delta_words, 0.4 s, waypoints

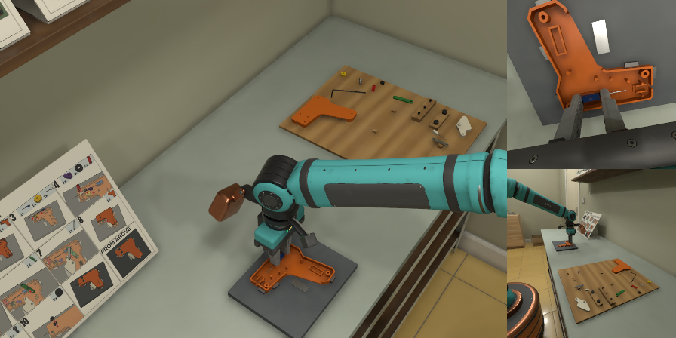R 20 1020 716, 0 100 0, -61 0 -80, 25. Camera 1060, -3 73 69, 100 4 0

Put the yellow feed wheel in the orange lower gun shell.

R right 10 up 44 away 30 tipaway 0
